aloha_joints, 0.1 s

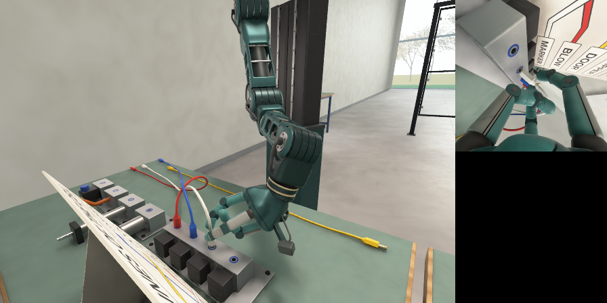R joints -68 29 58 -20 -89 94, 395 355 84, 78 -36 -51, 46 -21 86, 30, tips 0 30 107, 17 10 153, -17 10 153. Torso joints 807. Base. Camera 540 733 387, -41 -86 -30, -89 44 -4
[-1.195, 0.510, 1.008, -0.341, -1.547, 1.638, 0.20, 0.000, 0.030, 0.107, 0.017, 0.010, 0.153, -0.017, 0.010, 0.153, 0.807, 0.000, 0.000, 0.000]

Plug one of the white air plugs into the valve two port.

[-1.196, 0.506, 1.019, -0.346, -1.548, 1.643, 0.20, 0.000, 0.029, 0.107, 0.018, 0.010, 0.153, -0.018, 0.010, 0.152, 0.807, 0.000, 0.000, 0.000]
